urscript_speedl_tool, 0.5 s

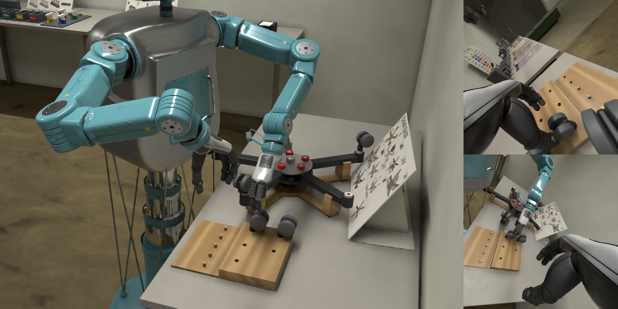R -28 576 990, 0 100 0, 76 0 65, 57, tips 15 11 124, 23 83 125, 7 83 125. L 98 803 1283, 0 100 0, 30 0 95, 58, tips 16 -10 124, 24 -83 126, 7 -83 126. Base. Camera 941, 1 46 89, 100 -2 0

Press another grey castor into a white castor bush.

speedl(in_tool([0.000, 0.000, 0.000, 0.00, 0.00, 0.00]), a=5) # right
rq_move(103) # right
set_thumb([0.000, 0.000, 0.000]) # right
set_index([0.000, 0.000, 0.000]) # right
set_middle([0.000, 0.000, 0.000]) # right
speedl(in_tool([-0.003, -0.003, 0.045, 0.00, 0.00, 0.02]), a=5) # left
rq_move(101) # left
set_thumb([0.000, 0.000, 0.000]) # left
set_index([0.000, 0.000, 0.000]) # left
set_middle([0.000, 0.000, 0.000]) # left
set_base([0.000, 0.000, 0.000])
